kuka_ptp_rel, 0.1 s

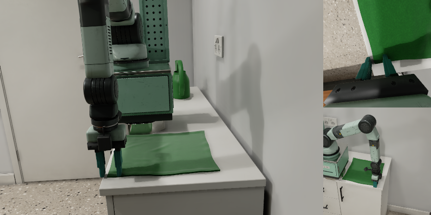R joints 5 55 0 120 -1 5 -4, 386 -63 815, 0 0 -100, 0 100 0, 34. Camera 1075 78 1174, -96 1 -27, 2 100 -5

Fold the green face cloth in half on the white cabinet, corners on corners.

PTP_REL {A1 -0.83, A2 0.07, A3 -0.48, A4 -0.05, A5 0.21, A6 0.22, A7 0.32}
GRIP(16.0)
